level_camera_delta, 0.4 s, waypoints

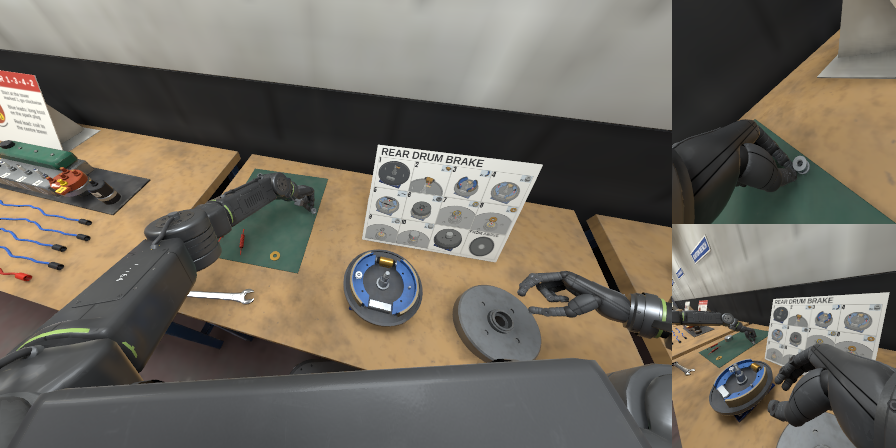R 361 422 126, -76 64 -9, -12 0 99, 19, tips 12 23 104, 20 55 105, 6 55 105, -8 33 56, -18 33 50. L -93 627 520, 15 98 -9, -53 0 -85, 0, tips 12 -32 105, 14 -43 105, 5 -36 62, -8 -34 55, -18 -33 50. Base. Head -3 54. Camera 643, 0 81 58, 100 0 0

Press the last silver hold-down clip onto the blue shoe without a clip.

R500500500500500500501t500499500i500500500r500500500l500500500 L502493500t501497499i500501499m500500500r500500499l500500500 B500500500
